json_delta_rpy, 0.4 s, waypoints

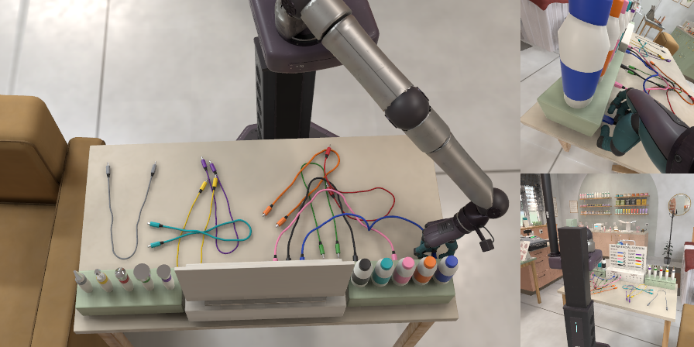R 597 237 829, 29 -6 -96, -21 -98 0, 13, tips 17 27 106, 17 67 108, 7 44 71, -10 40 62, -22 39 56. Base. Camera 1097 -319 2581, -44 8 -90, 22 98 -1

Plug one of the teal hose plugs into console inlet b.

{"arm": {"position": {"x": -32.6, "y": -10.0, "z": 42.1}, "rotation": {"roll": 0.0, "pitch": -0.1, "yaw": -2.5}, "thumb": {"thumb_x": 0.0, "thumb_y": 0.3, "thumb_z": 0.0}, "index": {"index_x": -0.4, "index_y": 0.0, "index_z": 0.4}, "middle": {"middle_x": 0.0, "middle_y": 0.1, "middle_z": 2.2}, "ring": {"ring_x": 0.1, "ring_y": 0.0, "ring_z": 2.6}, "little": {"little_x": 0.1, "little_y": 0.0, "little_z": 1.6}}, "base": {"forward": 0.1, "left": 0.0, "turn_left": 0.0}}
